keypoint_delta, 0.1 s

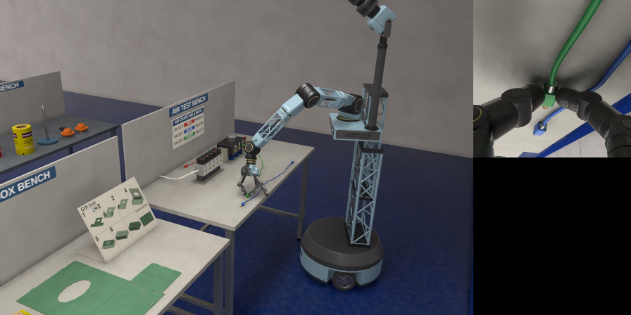R 93 1225 2470, -7 89 -45, 99 0 -15, 9, tips 0 -19 173, 30 113 166, 0 13 174, -30 114 166. Base. Camera 1247, 1 37 93, 100 -2 0

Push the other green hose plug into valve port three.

R500501500510499498492499501t500526488i500492505m500465480r500492505 B500500500
